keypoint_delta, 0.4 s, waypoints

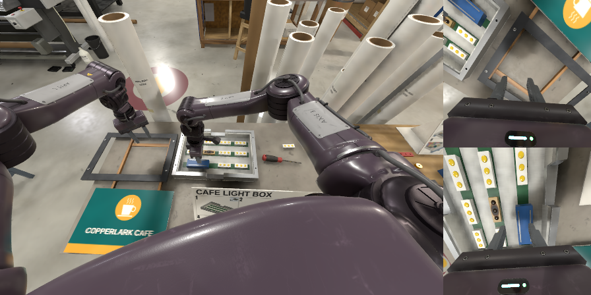R -103 623 349, 0 100 0, -4 0 -100, 49. L -353 539 395, 6 99 -9, -85 0 -52, 42. Base. Head -17 57. Camera 1576, 0 84 54, 100 0 0

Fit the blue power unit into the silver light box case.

R487515481499500500500500500 L500500500500500500500500500 B500500500
